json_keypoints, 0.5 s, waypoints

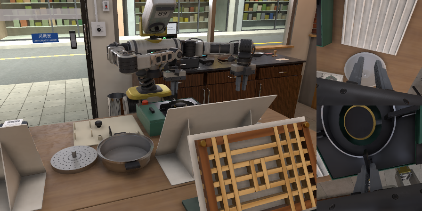R 239 53 122, 0 0 -100, 0 -100 0, 6. L 432 333 174, -1 0 -100, 1 100 0, 24. Base. Camera 1477 -443 564, -89 29 -36, 31 95 -1
{"right": {"points": [239.1, 52.6, 241.8, 239.4, 65.7, 121.9, 239.4, 40.2, 121.8]}, "left": {"points": [432.5, 333.1, 293.8, 432.1, 355.3, 173.9, 431.5, 311.6, 173.8]}, "base": [0.0, 0.0, 0.000]}

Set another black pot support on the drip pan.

{"right": {"points": [241.3, 53.2, 237.9, 240.6, 64.9, 117.8, 240.6, 40.1, 118.0]}}
